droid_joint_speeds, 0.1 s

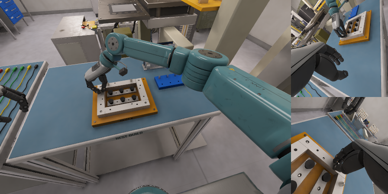R joints 90 3 -81 56 104 -59 -46, 566 89 61, 4 6 -100, 0 100 6, 3, tips 14 36 125, 24 52 125, 6 57 127. L joints 119 85 -103 118 103 -56 -14, 450 320 136, 3 -3 -100, -70 71 -4, 29, tips 15 -25 124, 23 -69 125, 6 -69 126. Torso joints 256. Base. Head -14 50. Camera 164 -19 446, 63 -16 -77, -24 -97 0

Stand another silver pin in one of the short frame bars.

[0.01, 0.00, 0.00, 0.00, 0.00, -0.01, 0.00, 0.95, 0.001, -0.018, 0.001, 0.001, 0.012, 0.001, 0.000, 0.000, 0.000, 0.00, 0.00, 0.00, 0.00, 0.00, 0.00, 0.00, 0.69, 0.000, 0.000, 0.000, 0.000, 0.000, 0.000, 0.000, 0.000, 0.000, 0.000, 0.000, 0.000, 0.00, 0.00, 0.00]
